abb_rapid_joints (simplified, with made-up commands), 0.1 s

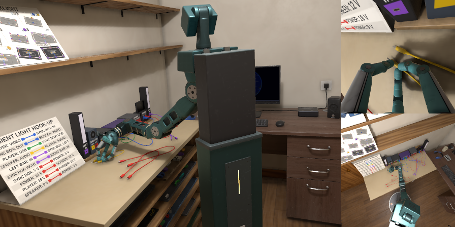R joints -25 45 49 76 -85 95, 500 405 836, -19 57 -80, 26 -76 -60, 8, tips 0 -20 153, 7 4 149, -8 4 149. Torso joints 575. Base. Camera -993 588 1426, 90 -37 -25, -40 -91 -9
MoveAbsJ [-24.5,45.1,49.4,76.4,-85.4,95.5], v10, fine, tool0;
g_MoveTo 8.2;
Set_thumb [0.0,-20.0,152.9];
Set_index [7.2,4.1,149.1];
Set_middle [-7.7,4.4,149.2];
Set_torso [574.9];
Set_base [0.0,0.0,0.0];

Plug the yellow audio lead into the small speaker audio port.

MoveAbsJ [-24.5,45.0,50.2,76.3,-85.6,96.1], v40, fine, tool0;
g_MoveTo 0.0;
Set_thumb [0.0,-20.2,153.0];
Set_index [0.9,1.0,145.8];
Set_middle [-3.1,1.7,146.8];
Set_base [0.1,0.0,0.0];
